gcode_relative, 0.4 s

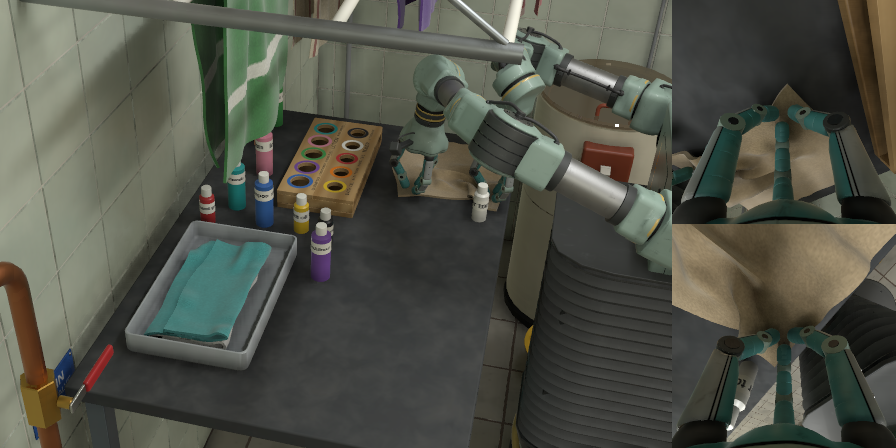R 396 -40 17, 7 1 -100, -100 -1 -7, 11, tips 0 -14 147, 13 6 146, -11 6 146. L 555 -24 18, 13 0 -99, 99 1 13, 13, tips 0 14 147, 11 -9 146, -12 -10 146. Base. Camera 341 1556 1027, 19 -80 -57, -97 -25 3

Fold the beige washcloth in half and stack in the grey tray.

T1 G91 G1 X-1.1 Y2.7 Z0.1 A0.0 B0.0 C0.0 S13.2
T1 M100 (index) -0.8 1.3 -0.1
T1 M100 (middle) -1.1 1.1 1.2
T2 G91 G1 X12.8 Y1.2 Z0.8 A0.0 B0.0 C0.0 S11.8
T2 M100 (index) 0.9 1.5 0.3
T2 M100 (middle) -0.3 2.2 -0.1
